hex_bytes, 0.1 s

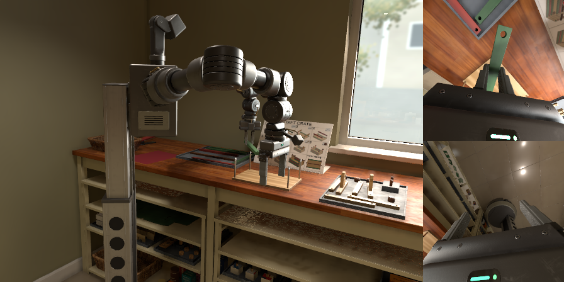R 203 306 1005, 0 100 0, -63 0 -78, 110. L 217 354 1793, 0 100 0, 100 0 8, 21. Base. Camera 515, 1 19 98, 100 -3 0

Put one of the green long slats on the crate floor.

8008008008008008000007558537F37F87E862AFFC800800800
